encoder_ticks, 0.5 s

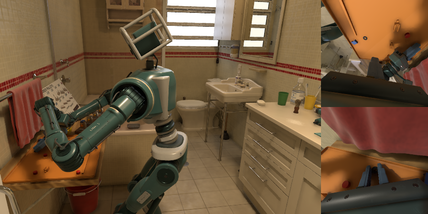R joints 68 1 -94 58 -129 21 25, 603 159 19, 52 64 -57, 78 -63 0, 19. L joints 41 52 -34 114 91 -86 -38, 419 167 141, 5 -57 -82, 100 9 0, 0. Torso joints 356. Base. Camera -243 1057 590, 19 -93 -30, -98 -21 2
2817,2058,979,2708,585,2290,2336,19,2514,2635,1665,3349,3081,1073,1621,0,356,0,0,2048

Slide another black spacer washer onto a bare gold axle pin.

2846,2132,1031,2876,508,2447,2446,17,2513,2635,1665,3348,3081,1074,1620,0,356,0,0,2048
